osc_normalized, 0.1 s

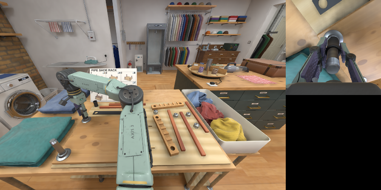R 793 188 94, 0 0 -100, -75 -67 0, 28. Base. Camera 241 -28 510, 81 -26 -52, -31 -95 0

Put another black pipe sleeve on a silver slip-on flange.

[0.000, 0.000, 0.000, 0.000, 0.000, 0.000, 0.20, 0.000, 0.000, 0.000]
